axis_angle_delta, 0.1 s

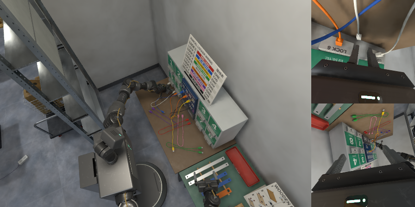R 541 -171 319, 18 80 -57, -98 22 0, 110. L 574 681 65, 59 30 -74, -45 89 0, 25. Base. Camera 308 -339 1643, 5 50 -86, 96 -26 -10

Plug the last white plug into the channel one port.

right position: 0.0 0.0 0.0; rotation: 0.13 -0.93 0.36 0.1
left position: 0.5 -0.5 -1.8; rotation: 0.84 -0.54 0.09 0.1
base: 0.0 0.0 0.0
